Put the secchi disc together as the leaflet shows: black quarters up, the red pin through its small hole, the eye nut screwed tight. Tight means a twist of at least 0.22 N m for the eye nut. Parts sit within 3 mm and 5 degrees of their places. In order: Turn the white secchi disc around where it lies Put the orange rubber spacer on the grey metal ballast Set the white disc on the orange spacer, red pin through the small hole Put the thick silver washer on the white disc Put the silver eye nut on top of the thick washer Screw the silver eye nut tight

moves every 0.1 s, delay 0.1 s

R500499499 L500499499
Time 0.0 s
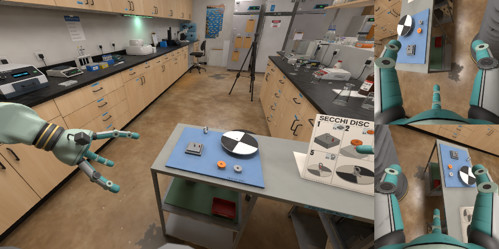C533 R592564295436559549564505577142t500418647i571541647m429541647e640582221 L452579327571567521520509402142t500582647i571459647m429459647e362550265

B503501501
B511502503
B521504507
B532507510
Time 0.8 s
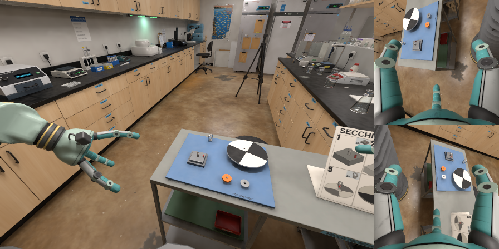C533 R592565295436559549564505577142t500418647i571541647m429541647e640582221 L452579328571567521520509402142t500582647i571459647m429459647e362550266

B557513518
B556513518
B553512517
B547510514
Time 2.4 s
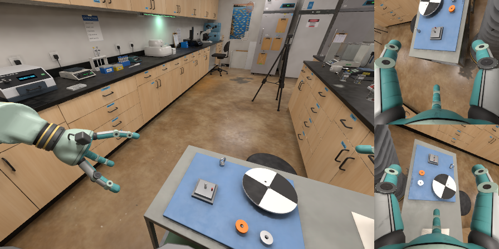C533 R592564295436559549564505577142t500418647i571541647m429541647e640582221 L452579327571567521520509402142t500582647i571459647m429459647e362550265

hold
hold
hold
R500499500 L500499500
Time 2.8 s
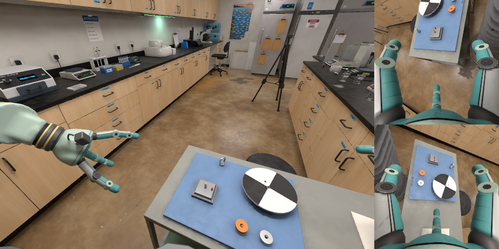C533 R592564295436559549564505577142t500418647i571541647m429541647e640582221 L452579327571567521520509402142t500582647i571459647m429459647e362550265

hold
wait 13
R500500500 L500499501t500492500i493504500m507504500
R499502501499500499500 L501499504499500501500t500488500i489506500m511506500
R499504503498500498500 L502500508499499502500t500489500i490506500m510506500
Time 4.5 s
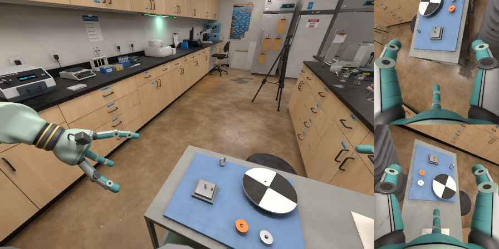C533 R592565295436559549564505577142t500418647i571541647m429541647e640582221 L452579328571567521520509402139t500578647i567461647m433461647e362550266

R498506506498500497500 L504500511498499503500t500491500i491505500m509505500
R498509509497500496500 L509501515497498504500t500494500i490506500m510506500
R497512512496500494500 L515502519496497505500t500495500i490506500m510506500
R496516516494500493500 L525505522494496507500t500495500i491505500m509505500
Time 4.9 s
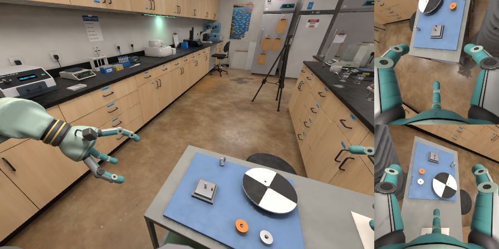C533 R591567298438563547564505577142t500418647i571541647m429541647e640581224 L454579332568571520521507402112t500566647i554469647m446469647e364550275

R495519520493500491500 L534508523494495508500t500493500i490506500m510506500
R495523523492500490500 L544510521493495509500t500492500i490506500m510506500
R494524524492501489500 L552512516493494510500t500492500i490506500m510506500
R494525524492501489500 L559514509493494511500t500492500i490506495m510506495
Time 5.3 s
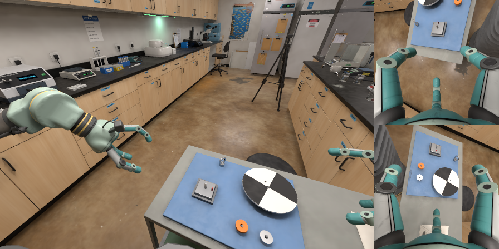C533 R590576305446574540564505577142t500418647i571541647m429541647e639578232 L468583340559579516526501403086t500556647i542476647m458476647e373554298

R494525524492501489500 L563515503494494511500t500492500i490506491m510506491
R494526524492500489500 L566517496494494510500t500491500i490506488m510506488e567508572
R494526525492500489500 L566519490494494510500t500490496i496502494m504502494
R494526525492501489500 L565522482494493510500t500488492i497501495m503501495
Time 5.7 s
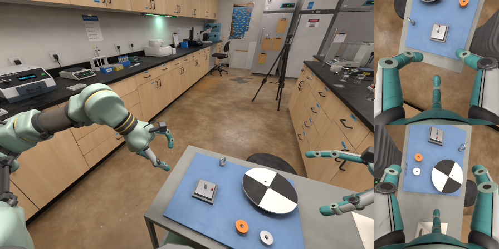C533 R588584313455583534565504576142t500418647i571541647m429541647e637576242 L486589341549586514532497405062t500547647i530483637m470483637e394558323

R494525525492501489500 L562523476495493511500t500488489
R494525525491501489500 L556524470495493511500t500491495i497502498m503502498
R493525525491500489500 L550524466495494510500t500493500i490506495m510506495
R493525525492500489500 L543525462495493510500t500501502i501500500m499500500
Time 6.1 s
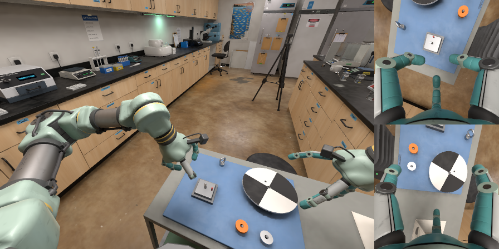C533 R586593321466591525566504575142t500418647i571541647m429541647e633573252 L506597333537592511540495408049t500533638i528484634m472484634e420558338

R493525525492500488500e481496534 L537524460495493510500t500500496i502499501m498499501
R493525524492501488500 L533523462495493511500i505497502m495497502
R493525524492501489500 L532522466495493511500
R493524523493501490500 L533521472495493511500
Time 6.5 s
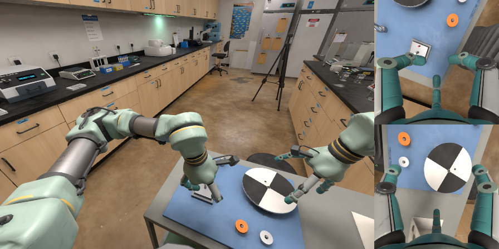C533 R584603330479596516567503575142t500418647i571541647m429541647e626571263 L519606321524597507548495412049t500533635i528484634m472484634e444560343

R494523522493500490500e479489530 L535520478496494510500
R494522521493500490500e479488528 L538518484496494510500
R495520519494500491500e479487527 L538518489496494510500
R495519517494500492500e479490524 L537518492497494509500
